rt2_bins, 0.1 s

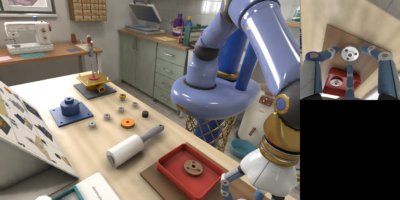R 465 426 36, 0 0 -100, 99 -11 0, 63, tips 0 -40 147, 35 20 146, -34 20 146. Base. Camera 801 448 410, -60 -64 -48, -75 65 6

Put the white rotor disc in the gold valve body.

0 128 128 127 128 128 128 141 128 128 128 128 128 128 128 128 128 128 128 128
